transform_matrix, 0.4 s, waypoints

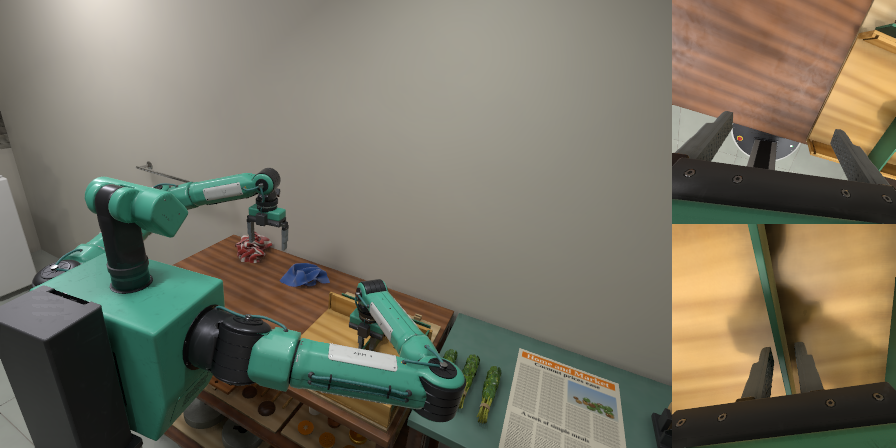R 482 -415 71, 0 0 -100, -15 -99 0, 24. L 545 -36 325, 0 0 -100, 0 -100 0, 110. Base. Camera -439 -625 912, 86 31 -41, 36 -93 5
right matrix: 0.988 -0.155 0.004 0.482 -0.155 -0.988 -0.001 -0.415 0.004 0.000 -1.000 0.071; gripper: 0.024
left matrix: 1.000 0.000 -0.002 0.545 0.000 -1.000 0.002 -0.036 -0.002 -0.002 -1.000 0.325; gripper: 0.110
base: 0.000 0.000 0.000

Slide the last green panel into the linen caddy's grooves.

right matrix: 0.988 -0.155 0.004 0.482 -0.155 -0.988 -0.001 -0.414 0.004 0.000 -1.000 0.127
left matrix: 1.000 0.000 -0.001 0.545 0.000 -1.000 0.001 -0.036 -0.001 -0.001 -1.000 0.325
